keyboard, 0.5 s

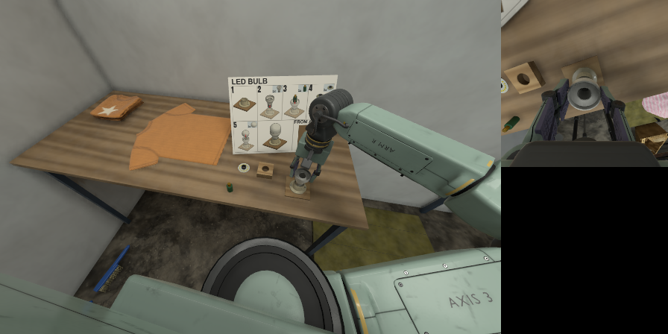R 178 454 336, 0 100 0, 87 0 -50, 52. Base. Camera 542, 0 78 63, 100 0 0

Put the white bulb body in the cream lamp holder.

> e57 x9
